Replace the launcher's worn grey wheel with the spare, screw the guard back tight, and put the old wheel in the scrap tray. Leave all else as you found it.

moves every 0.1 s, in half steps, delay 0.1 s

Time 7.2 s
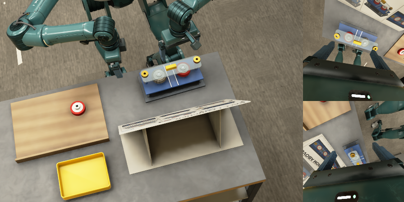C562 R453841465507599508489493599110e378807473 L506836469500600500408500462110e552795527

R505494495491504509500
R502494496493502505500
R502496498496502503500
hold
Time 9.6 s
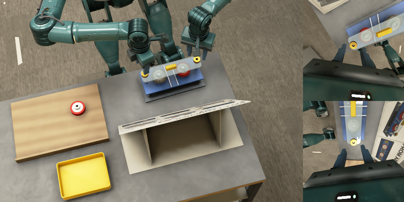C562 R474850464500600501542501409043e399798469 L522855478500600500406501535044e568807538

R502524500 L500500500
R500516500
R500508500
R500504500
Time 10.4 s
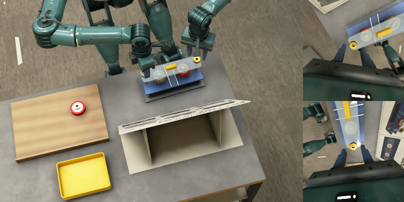C562 R475856464500600501535501406043e400800469 L522855478500600500406501535044e568807538

R500538502498502500500 L502538498502500502500
R500530502 L502532500
R500516500 L500518500500500500500
hold
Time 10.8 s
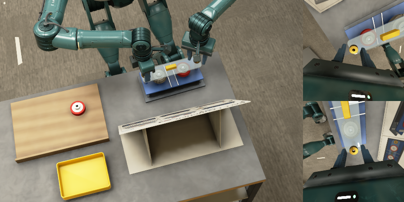C562 R475863464500600500535500406043e400803468 L523863478500600501406499535044e568810538

hold
R500500500500500500471 L500500500500500500470
hold
hold
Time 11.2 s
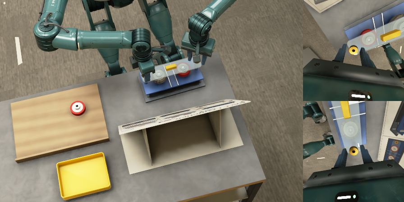C562 R475863464500600500535500406036e400804468 L523863478500600500406500535037e568811538

hold
hold
hold
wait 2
R500500500500454500500 L502500500500454500500
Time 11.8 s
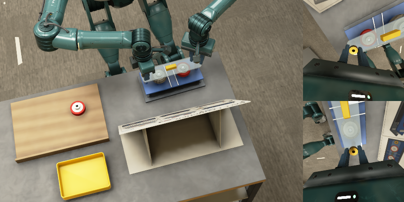C562 R475863464500600500535500406026e400804468 L522863478500600500406500535026e568811538

R500500500500406500500 L502500500500406500500
R500500500500388500500 L502500500500388500500e502494502
R500500500500388500500 L500500500500388500500
R500500500500388500500 L500500500500388500500
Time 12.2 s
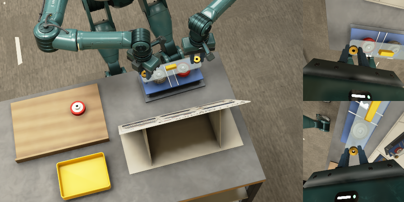C562 R475863464500600500584500446026e399805468 L523863478500600500404500472026e568810538

R500500500500388500500 L500498500500388500500
R500500500500386502500 L500500500500386500500
R500500500500386502500 L500500500500386500500e498488500
R500500500500388500500e502498500 L500500500500388500500
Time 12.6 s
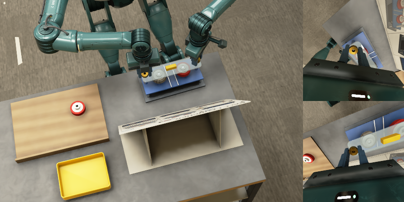C562 R474863464500600500597500525026e399807468 L523863478500600500456500410026e569810538

R500500498500386500500 L500500500502386500500
R500498498500386500500 L500500500502388500500
R500498498500386500500 L500500500500386500500
R500498500500386500500 L500500500500386500500
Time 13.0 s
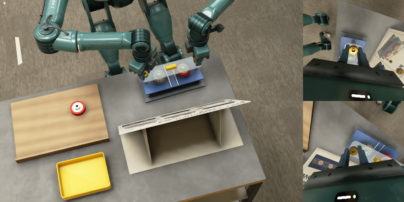C562 R474863464500600500546500589026e399807468 L523863478500600500537500407026e568808538

R500498500498388500500 L500500500500386500500
R502498500500386500500 L500500498500386500500
R502498500500386500500 L500500498500386500500
R502498500500388500500e502498500 L500500498500388500500
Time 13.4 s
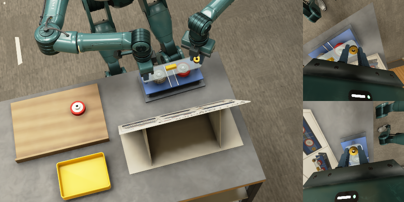C562 R474863464500600500464500593026e399809468 L522863478500600500594500466026e568807538

R502498500500388500500 L500500498500388500500
R502498500500386500500 L500500498500386500500
R502500500500386500500 L500500498500386500500
R500500500500388500500 L500500498500388500500
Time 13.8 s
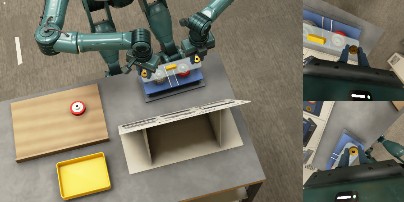C562 R474863464500600500407500536026e400809468 L522863478500600500588500547026e568807538

R500500500500388500500 L500500498500388500500
R500500500500386500500 L500500498500386500500e498488500
R500500500500388500500 L502500498500388500500
R500500500500388500500e502494500 L502500500500388500500
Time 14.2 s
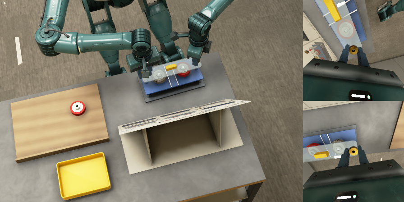C562 R475863464500600500410500456026e400810468 L522863478500600500525500597026e568806538

R500500500500390500500 L502500500500390500500
R500500500500416500500 L500500500500416500500
R500500500500448500514 L500500500500446500514
R500500500500474500508 L500500500500474500509
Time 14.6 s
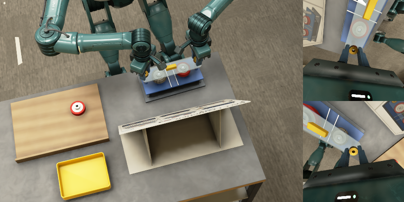C562 R475863464500600500459500409026e400810468 L522863478500600500458500591026e568804538

hold
hold
hold
hold
R500500500500544500500 L502500500500544500500
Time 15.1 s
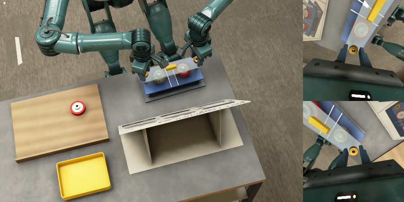C562 R475863464500600500466500406034e400810468 L522863478500600500451500587035e568804538

R500500500500590500500 L502500500500588500500
R500500500500606500500 L500500500500606500500
R500500500500608500500 L500500500500608500500
R500500500500608500500 L500500500500608500500
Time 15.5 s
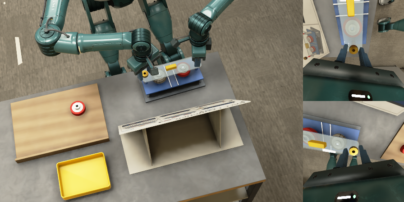C562 R475863464500600500418500442034e400810468 L522863478500600500510500599035e568805538

R500500500500608500500 L500500500500608500500e500500500
R500500500500608500500 L500500500500608500500
R500500500500608498500e496488501 L500500500500608500500
R500500500500608498500 L500500500500608500500
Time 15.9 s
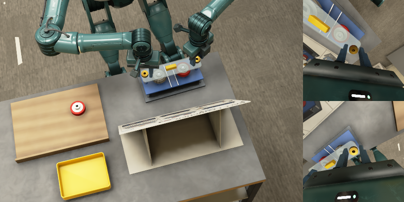C562 R475863464500600500402500519034e400810468 L522863478500600500579500562035e568806538

R500498500500608500500 L500500500500608502500
R500498500500608500500 L500500500500608500500e500496500
R500500502500606500500 L500500500500606500500
R498500500500608500500 L500500500500608500500
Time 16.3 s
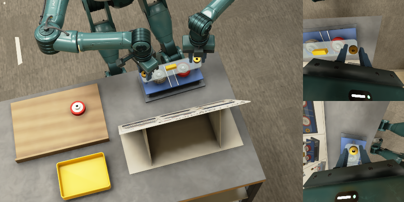C562 R475863464500600499445501584034e400808468 L522863478500600500599500487035e568807538

R498502500500606500500 L500502500500606500500
R500500500500608500500 L500500500500608500500
R500500500500608500500 L500500500500608500500
R500500500500608500500 L500500500500608500500
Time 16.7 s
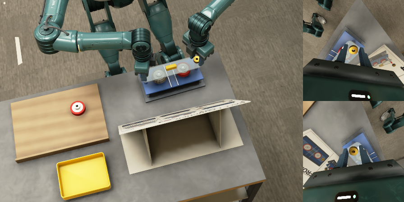C562 R474863464500600500521501598034e399807468 L522863478500600500560500420035e568808538

R502500500500606498500 L500500500500606502500
R502500500500608498500 L500500500500608502500
R500500500500608500500 L500500500500608500500
R500500500500608500500 L500500500500608500500e500498500
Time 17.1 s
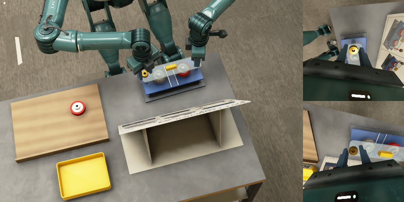C562 R475863464500600500579500561034e399807468 L523863478499600500495500400035e568810538

R500500500500608500500 L500500500500608500500
R500500500500608500500e500486502 L500500500500608500500
R500500500502608500500 L500500500500608500500
R500498500500608500500 L500500500500608500500
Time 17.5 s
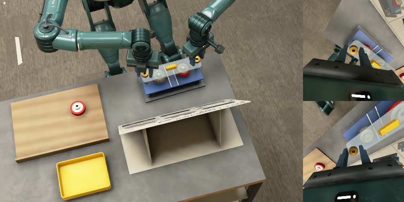C562 R475863464500600500597500476034e399805468 L523863478500600500418500442035e568810538

R500500500500606500500 L500500500500606500500
R500500500500608500500 L500500500500608500500e500496500
R500500500500602500487 L500500500500602500486
R500500500500564500500 L500500500500564500500
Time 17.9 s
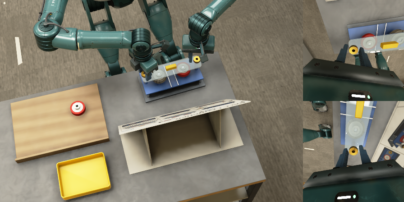C562 R475863464500600500552500414034e399804468 L523863478500600500401500517035e568810538

R500502500502524500500 L500500500500524500500
R500500500
R500500500500500500500
hold
hold
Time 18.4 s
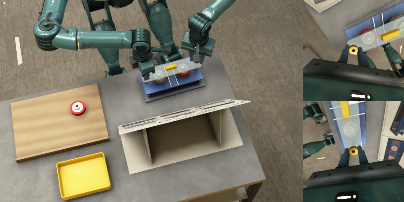C562 R475863464500600500534500406025e400803468 L523863478500600500406500535026e568810538

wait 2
R500500500500454500500 L500500500500454500500
R500500500500408500500 L500500500500408500500
R500500500500388500500 L500500500500388500500
R500500500500386500500 L500500500500388500500
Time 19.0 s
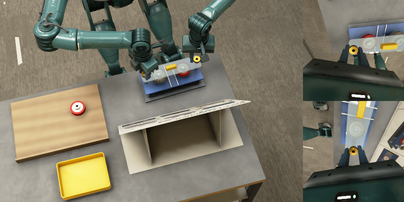C562 R475863464500600500563500422025e400804468 L523863478500600500400500504026e568810538

R500500500500386500500 L500500500500386500500
R500500500500388500500 L500500500500386500500e500492500
R500500500500386500500 L502498500500386500500
R500500500500386500500 L502498500500388500500
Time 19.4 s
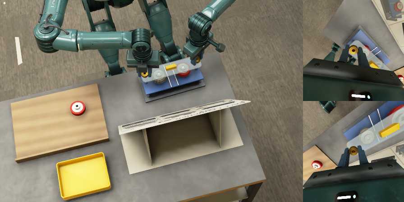C562 R475863464500600500600500505025e399806468 L522863478500600500438500421026e568810538

R500500500500388500500 L502498500500388500500
R500500500500388500500 L502498500500386500500
R500500500500388500500 L502498500500386500500
R500500500500388500500 L502498500502388500500e498488500
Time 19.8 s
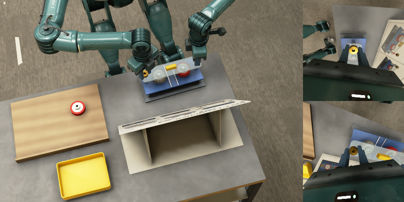C562 R474863464500600500564500577025e399807468 L522863478499600500517500401026e569809538

R500500500500386500500e500502500 L502498500502388500500
R500500500500386500500 L502498500502386498500
R500500500500386500500 L502498500500386498500
R500500500500388500500 L500498500500388500500
